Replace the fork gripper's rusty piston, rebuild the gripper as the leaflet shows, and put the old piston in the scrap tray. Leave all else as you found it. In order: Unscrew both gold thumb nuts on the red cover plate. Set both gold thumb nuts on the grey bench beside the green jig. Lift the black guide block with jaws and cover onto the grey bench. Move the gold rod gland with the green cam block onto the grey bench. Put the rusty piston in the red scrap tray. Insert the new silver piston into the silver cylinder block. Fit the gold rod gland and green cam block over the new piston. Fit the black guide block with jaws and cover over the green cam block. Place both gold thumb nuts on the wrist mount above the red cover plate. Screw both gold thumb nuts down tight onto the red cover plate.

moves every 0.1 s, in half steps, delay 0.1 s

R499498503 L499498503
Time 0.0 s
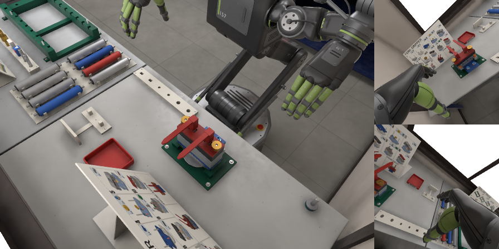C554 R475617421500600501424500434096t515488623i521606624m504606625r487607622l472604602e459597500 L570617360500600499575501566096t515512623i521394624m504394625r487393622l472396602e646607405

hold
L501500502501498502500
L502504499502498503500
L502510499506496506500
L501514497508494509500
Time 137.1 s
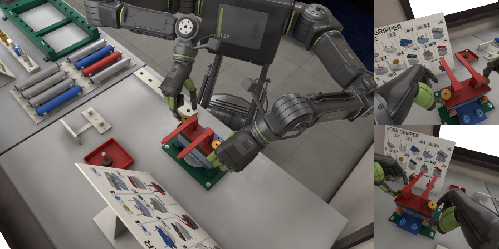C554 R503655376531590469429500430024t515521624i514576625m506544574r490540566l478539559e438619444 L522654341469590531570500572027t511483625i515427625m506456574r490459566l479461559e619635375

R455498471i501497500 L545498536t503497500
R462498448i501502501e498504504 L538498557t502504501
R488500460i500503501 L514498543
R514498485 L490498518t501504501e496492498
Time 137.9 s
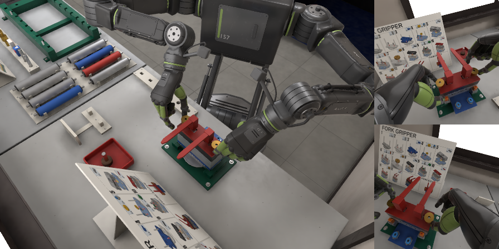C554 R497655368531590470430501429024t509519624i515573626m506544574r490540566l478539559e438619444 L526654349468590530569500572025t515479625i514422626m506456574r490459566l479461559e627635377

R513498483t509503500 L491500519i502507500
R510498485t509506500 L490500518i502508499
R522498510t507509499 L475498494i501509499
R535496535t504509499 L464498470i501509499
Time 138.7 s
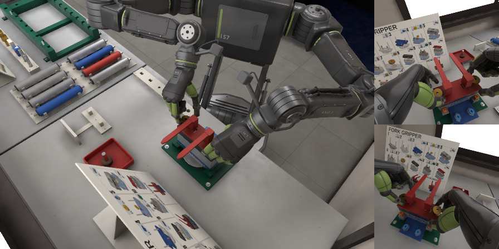C554 R503656371531590469429500429023t517522624i515576626m506544574r490540566l478539559e439618442 L521654346469590531570500571025t518482625i516429625m506456574r490459566l479461559e620635375

R495500519 L509498483t497495499
R500500519i500495499 L503498482t496494499i500499500
R505498520i500493498 L498498480t496492499
R504498519 L497498483t498490499
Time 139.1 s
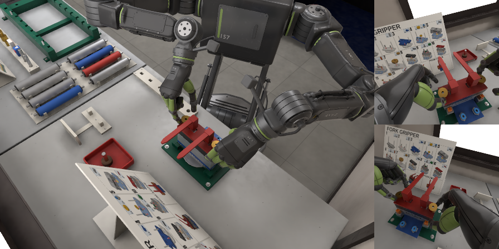C554 R502656375531590469429500429025t515521624i515577626m506544574r490540566l478539559e438618444 L522654342469590531570500572029t514485625i515427625m506456574r490459566l479461559e619635375

R486498511i501491499 L515498494t500489499
R464498498i501492499 L536498506t502490499
R457500470i500498500 L545498534t502496500
R462498448i500502501 L538498557t502503501e556496516
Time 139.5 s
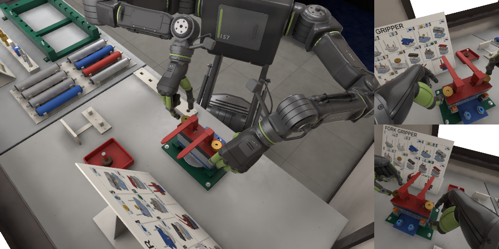C554 R497656375531590469429500429021t515521624i515569624m506544574r490540566l478539559e435620448 L527654342469590530570500572018t513475624i515427625m506456574r490459566l479461559e626636377

R488498460i500503501 L514498543e528492509
R512498486 L488496519t501504500
R521500497i500501500 L477498509
R521500497 L476498510
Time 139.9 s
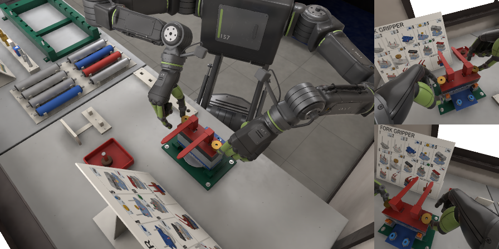C554 R496655368531590470429500429021t511521624i515572625m506544574r490540566l478539559e436620445 L529654348468590530569500572023t515479624i514425625m506456574r490459566l479461559e628635378

R519500493t507499501 L479498515i501503500
R519500489t508500501 L484500516i502505500
R514500485t510503500 L491500519i502507499
R512498486t509506500 L490500518i502508499
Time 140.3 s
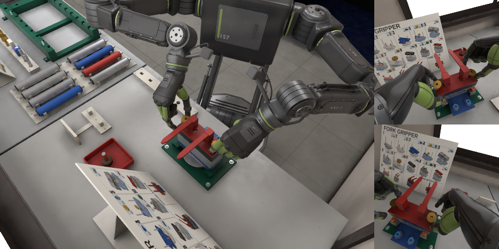C554 R499656367531590470430501429029t512515625i515573625m506544574r490540566l478539559e439620442 L525654350468590530569500572025t515479624i515422626m506456574r490459566l479461559e626635377

R524498509t507509499 L476498495i501509499
R535498535t503509499 L464498470i501509499
R521498536t498503500 L479498468i500502500
R498498524t496499500 L502498480i499498500
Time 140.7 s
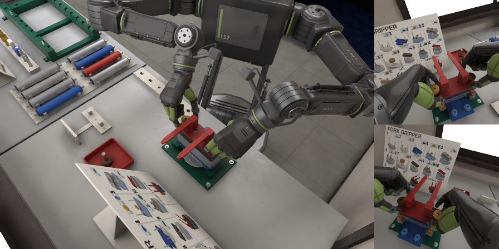C554 R505656370531590469430500429021t520522624i515573625m506544574r490540566l478539559e440619440 L520654347469590531570500572021t515480624i516431625m506456574r490459566l479461559e620635375

R488498519t496498500 L514498485i499496501
R490498518i499497500e489494516 L512498486
R493498520 L509498483t497495500
R499498522i499494499 L503498482t496494500
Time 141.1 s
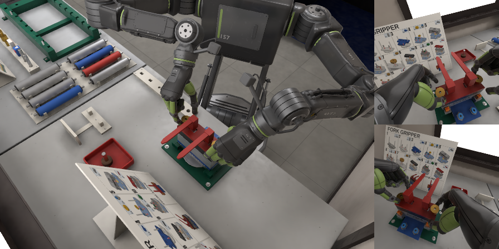C554 R502656373531590469429500429024t515521624i515577626m506544574r490540566l478539559e438618443 L522654344469590531570500572028t517484625i515427626m506456574r490459566l479461559e620635375

R505498520i500493499 L496498481t496491500
R506500518i500492499 L497498483t497489499
R484500509i501492499 L517498493t500488499
R466498501i501492499 L533498501t502489498
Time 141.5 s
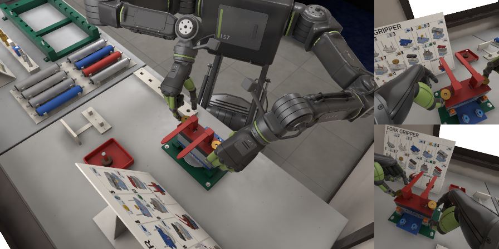C554 R503656376531590469429500430024t515521624i514576626m506544574r490540566l478539559e438618444 L522654341469590531570500572027t512484625i515427626m506456574r490459566l479461559e619635375

R473498502i501498500 L528498504t502497499
Ri500502500 Lt502503500
R498498501i500503500 Lt502505501
Lt501504501
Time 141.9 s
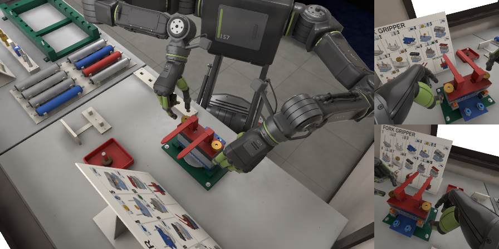C554 R498656377531590469429500429021t515521624i515571625m506544574r490540566l478539559e435619448 L527654341469590530570500572020t514476624i515427626m506456574r490459566l479461559e623636376

R498498497 L504498507
R484498472500502500500 L517498532
R475498450 L527498554500502500500e542496512
R491498461 L512498540
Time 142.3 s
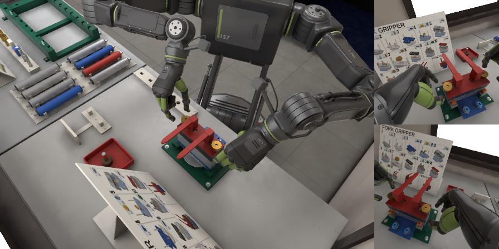C554 R495656372531590469429501430022t515521624i515573625m506544574r490540566l478539559e435620447 L529654345469590530570500572023t515479625i515427626m506456574r490459566l479461559e629636378

R512498486 L490496518
R521498497 L477498509
R521498497 L476498510
R519498493t507499501 L479500515i501503500
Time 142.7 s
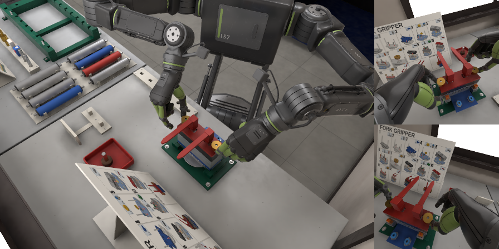C554 R497656368531590469429501430022t509521623i515573625m506544574r490540566l478539559e437620444 L528654348469590530570500572024t515479625i514424626m506456574r490459566l479461559e627635377

R519500489 L484500516i502505499
R514500485t510503501 L491500519i502506499
R512498486t509506500 L491498517i502507499
R524496509t507508500 L477498493i501508499
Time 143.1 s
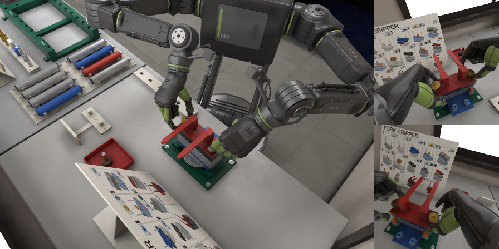C554 R500656366531590470429501429029t515514625i515573625m506544574r490540566l478539559e440619441 L525654351469590530570500571025t515479625i515423626m506456574r490459566l479461559e626635377

R535496535t503509499 L464498470i500508499
R521498536t498503500 L477498469i500502500
R498498524t496499500 L502498480i499498501
R488498519t496498500 L514498485i499497501
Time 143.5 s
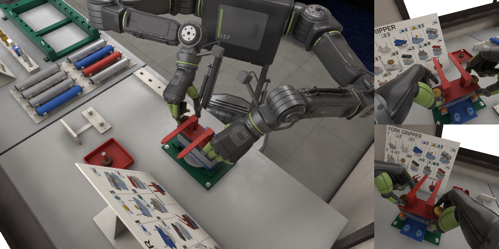C554 R504656370531590469429500430021t518523625i516575625m506544574r490540566l478539559e440619441 L520654346469590531571500571024t517482625i516430625m506456574r490459566l479461559e620635375

R489500520i499497500 L514498485t497496499
R495500519 L508498482t496495499
R501498521i499494500 L502498480t496493499
R505498520i500493500 L496498481t497490499
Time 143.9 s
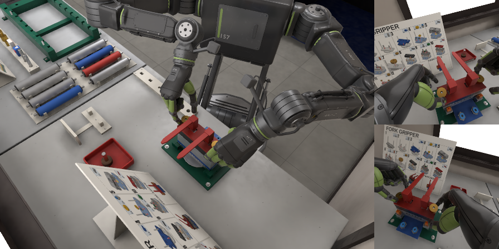C554 R502656374531590469429500430025t516521624i514578626m506544574r490540566l478539559e438619443 L522654343469590531571500571029t516486625i515428626m506456574r490459566l479461559e620635375

R504500519i501492500 L495498484t498489499
R486500511i501490499 L515498494t501488499
R464498498500500500500 L537498508t503489499
R455498471i501496499 L546498535t503496499
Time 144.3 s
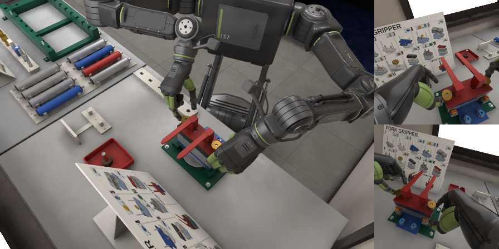C554 R500656376531590469429500430021t516521624i515571625m506543574r490540566l478539559e436619446 L524654340469590531570500571019t513476624i515427626m506456574r490459566l479461559e622636376

R463498450i500502500 L540496556t502503500e556498516
R488500460i500504500 L514498540t501506501
R512500486 L489498516
R520498495 L477498509
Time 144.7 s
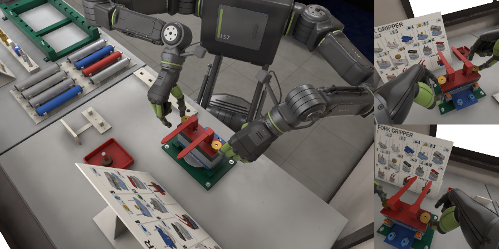C554 R494656369531590469428500430021t514521624i515571625m506544574r490540566l478539559e435621446 L530654348469590530570500571020t515477624i515427626m506456574r490459566l479461559e629636378

R521498497 L476498510
R519500493t507499501 L479500515i502501500
R519500489 L485500518i502504499
R513500483t510503500 L489500520i502505499
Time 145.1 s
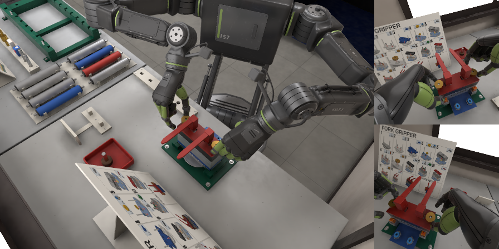C554 R498656368531590469429501430027t510516624i515573625m506544574r490540566l478539559e438620442 L526654349469590530570500571025t515479625i514423626m506456574r490459566l479461559e626635377

R510498485t509506500 L491498517i501507499
R522498510t507508499e513490487 L477498493i501508499
R535498535t503509499e511484491 L464498470i501508499
R521498536t498503500e503490501 L477498469i500502500
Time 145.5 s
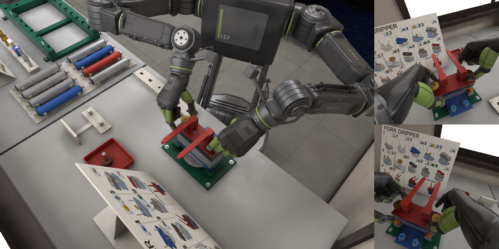C554 R502656366531590469429500430024t519519625i515573625m506544574r490540566l478539559e440619440 L523654350469590531570500571023t515480625i515427625m506456574r490459566l479461559e624635376

R498498524t496499500e492502510 L502498480i499498501
R489498520t496498500e489502513 L512498486
R491498519t497498500 L511498484t497496499
R495498519i499495500 L508498482
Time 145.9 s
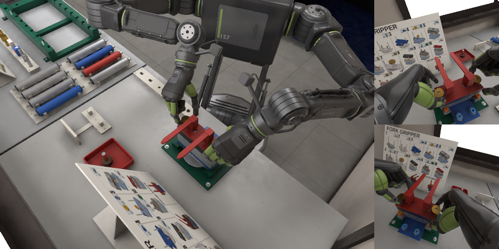C554 R503656372531590468428500430024t516521624i515577625m506544574r490540566l478539559e439618442 L521654345469590531571500571027t518484625i515427626m506456574r490459566l479461559e620635375

R500498519 L504498479t496492499
R505498520i500493500 L498498480t496490499
R506498518i501492499 L497498483t498488499
R486498511i501491499 L515498494t501488499
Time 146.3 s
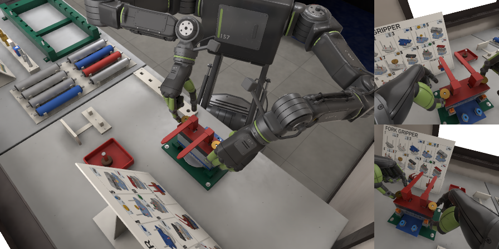C554 R503656376530590468428500430025t515520624i514578626m506544574r490540566l478539559e438618444 L522654341469590531570500571028t512484625i515427626m506456574r490459566l479461559e618635375

R464498498i501490499 L537498508t503489499
R456498473i500496500 L546496535t503498500
R463498450i500502500 L538496557t502504501
R488498460i500504500 L513498541t501506501e525492506
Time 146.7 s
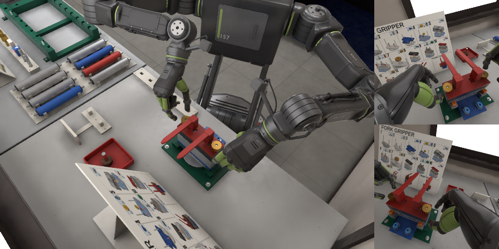C554 R495656372531590469428500430021t515520624i515569625m506544574r490540566l478539559e435620447 L529654345469590530570500571017t514474624i515427626m506456574r490459566l479461559e628636378

R511498484 L489500516e495490499
R521498497 L477498509t500502500e483496494
R521500497t504500500 L477498511i501500500
R519500493t507500501 L479498515
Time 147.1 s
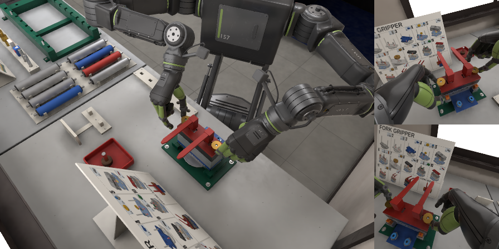C554 R497656368531590469429500430023t509520624i515573625m506544574r490540566l478539559e437620444 L528654348469590530570500572024t515479625i514425626m507456574r490459566l479461559e627635377

R519500489t509501501 L482498517
R513500483t510503501 L487500522i502505499
R511498484t511506500 L491500517i502507499
R526498508t510509500 L479500492i502507499
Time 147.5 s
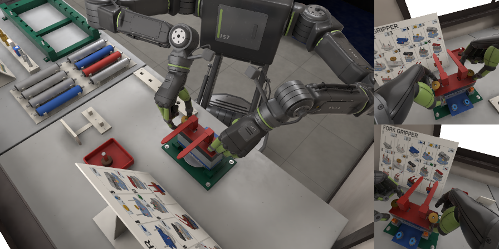C554 R499656366531590469429501430030t512513625i515573625m506544574r490540566l478539559e440620441 L524654351469590530570500571025t515479625i515423626m506456574r490459566l479461559e626635377

R536498534t505510499 L465500467i501508499
R521496536t499503499 L479498468i500502500
R498496524t496499500 L502496480i499498501
R489498520t495497500 L512496486
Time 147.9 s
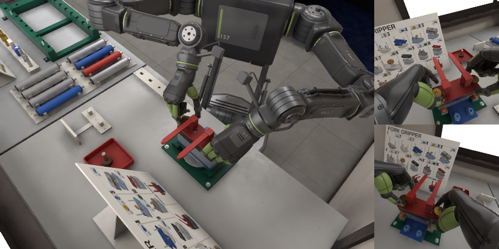C554 R504656370531590469428500430021t519523624i515575625m506544574r490540566l478539559e440619440 L520654346469590531571500571024t517482625i516430625m506456574r490459566l479461559e620635375

R491500519 L514496485t497496499
R495500519i499495500 L509496481t495495499
R501498518i500494500 L506498478t494493499
R506498518 L500498477t494490499
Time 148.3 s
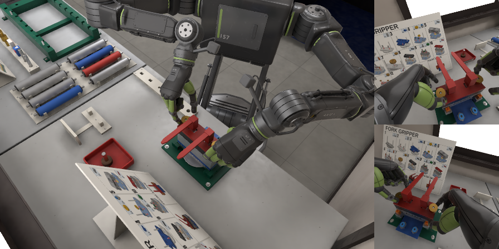C554 R502656374531590468428500430024t515521624i515577626m506544574r490540566l478539559e438619443 L521654344469590531571500571030t519486625i515427626m506456574r490459566l479461559e620635375

R505500516i501492499 L502498476t493486498
R486498508i501492499 L520498483t492482498
R467498499i501494499 L541498490t492478497
R471500498i500499500 L531498501t498487498
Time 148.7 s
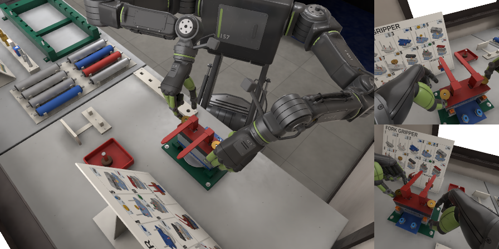C554 R500656377531590469428500430021t515521624i515570625m506544574r490540566l478539559e436620446 L524654340469590531570500571021t512478624i515427626m506456574r490459566l479461559e622636376

Ri500502500 Lt503502501
Ri500503500 Lt504507502
Lt503507501
R501496502t500494500i500507500 L503496501t501508500i499496499
